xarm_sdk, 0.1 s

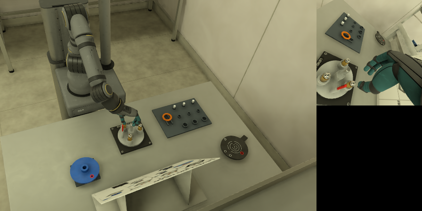R 417 106 146, 0 0 -100, 37 93 0, 25, tips 13 20 104, 20 58 105, 5 58 105. Base. Camera 1074 -185 1085, -56 36 -75, 42 90 12
arm.set_servo_cartesian([416.8, 106.1, 146.2, 180.0, 0.2, 158.3])
arm.set_gripper_position(266)
arm.move_thumb(13.1, 20.4, 104.5)
arm.move_index(19.6, 58.1, 105.2)
arm.move_middle(5.3, 58.2, 105.1)
base.move(0.0, 0.0, 0.0)

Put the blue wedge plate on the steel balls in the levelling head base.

arm.set_servo_cartesian([438.9, 45.1, 131.0, 180.0, 0.2, 165.3])
arm.set_gripper_position(264)
arm.move_thumb(13.3, 19.6, 104.3)
arm.move_index(19.6, 58.0, 105.2)
arm.move_middle(5.1, 58.5, 105.0)
base.move(0.0, -0.1, 0.0)
